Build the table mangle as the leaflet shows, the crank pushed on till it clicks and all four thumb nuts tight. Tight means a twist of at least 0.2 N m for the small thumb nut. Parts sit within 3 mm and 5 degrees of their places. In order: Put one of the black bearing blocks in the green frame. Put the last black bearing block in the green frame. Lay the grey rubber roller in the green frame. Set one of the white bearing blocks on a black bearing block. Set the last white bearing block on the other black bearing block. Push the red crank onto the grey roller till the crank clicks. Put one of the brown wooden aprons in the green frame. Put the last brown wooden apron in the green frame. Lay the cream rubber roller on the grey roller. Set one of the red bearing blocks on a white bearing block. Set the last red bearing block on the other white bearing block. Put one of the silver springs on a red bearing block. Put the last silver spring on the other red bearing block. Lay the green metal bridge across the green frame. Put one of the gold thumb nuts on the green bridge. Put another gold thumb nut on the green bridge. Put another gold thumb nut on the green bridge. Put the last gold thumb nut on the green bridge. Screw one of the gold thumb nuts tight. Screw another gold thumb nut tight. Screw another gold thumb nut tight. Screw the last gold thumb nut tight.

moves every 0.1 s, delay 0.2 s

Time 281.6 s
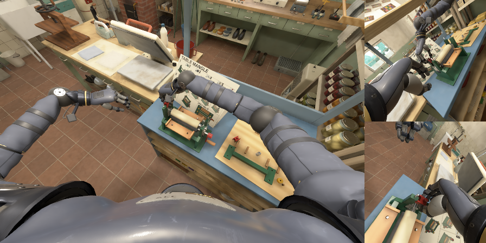C559 R477635364499600503417498555019t515530624i521563626m504564625r488567621l474581611e565589306 L428623347541590515415543469020t515470625i524436626m507436626r490460566l478461559e369586259

hold
R500506500
R500513500
R500516500499500499500
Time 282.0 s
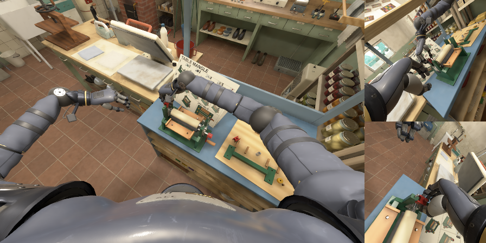C559 R477636364499600503417498555019t515530624i521563626m504564625r488567621l474581611e564589306 L428623347541590515415543469020t515470625i524436626m507436626r490460566l478461559e369586259

R500515500
R500512500
R500508499
R500504499
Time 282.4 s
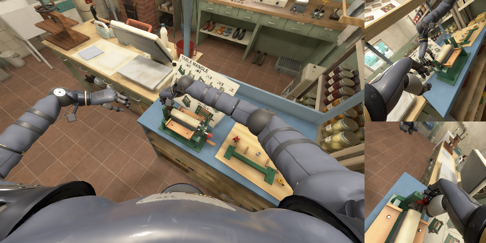C559 R477642364500600502417499555019t515530624i521563626m504564625r488567621l474581611e563591305 L428623347541590515415543469020t515470625i524436626m507436626r490460566l478461559e369586259

hold
Rr500504501l500504499
hold
Rt501507498i500496499m500497499r500502500l500502500
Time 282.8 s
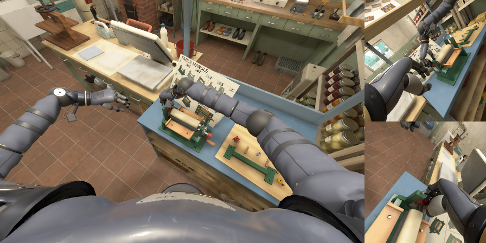C559 R477643364500600502417499555019t515530624i521563626m504564625r488568621l474582610e563592305 L428623347541590515415543469020t515470625i524436626m507436626r490460566l478461559e369586259

R501500500t500502500i500499500m500499500r500498499l500498501
R501499500t500499500i500501500m500501500
Rt500498500i500502500m500502500r500500499l500499500
R500498501t500497500i500503500m500503500r500503500l500502500
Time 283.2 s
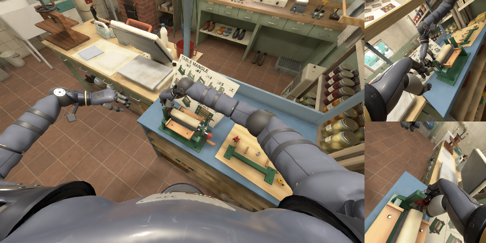C559 R477643364500600502417499555021t515529625i521564626m504565626r488569621l474582611e563592304 L428623347541590515415543469020t515470625i524436626m507436626r490460566l478461559e369586259

R500494500t500496500i500504500m500504500r500505500l500504499
R500487500t500495500i500506500m500504500r500504501l500506499
R500477500t500497500i500504499r499500501l499504499
R500469499e505484508
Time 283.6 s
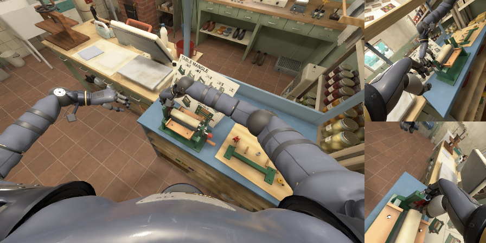C559 R477640364500600502417499555029t515525625i521569626m504569626r488573621l474584610e563591305 L428623347541590515415543469020t515470625i524436626m507436626r490460566l478461559e369586259

R500468500l499498500
R500472500r500499500l500496500
R500484499l500495500
Rl499498499
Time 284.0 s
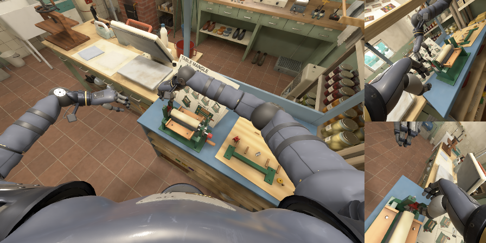C559 R477628364500600502417499555032t515523625i521571625m504570626r487571622l473585610e565585308 L428623347541590515415543469020t515470625i524436626m507436626r490460566l478461559e369587259

Rl500495500
Rl500495500
R500499500l500493500
Rl500494500e494511496
Rl500495500e488523490
